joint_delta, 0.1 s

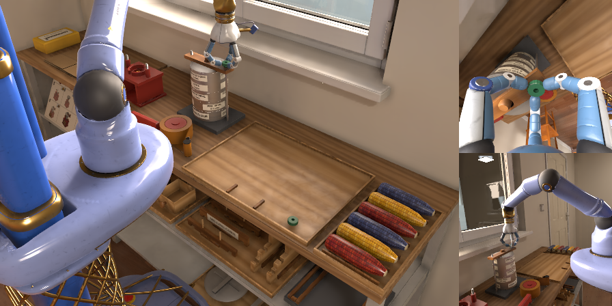R joints -47 53 -59 83 47 70 141, 581 113 966, 0 1 -100, -94 -35 -1, 27, tips 0 -22 131, 18 11 131, -18 9 131. Torso joints 555. Base. Camera -382 -800 1591, 59 55 -59, 68 -74 -2

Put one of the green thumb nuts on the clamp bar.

R523473551502458475281511t500494500i506502499m495503500 B500500500
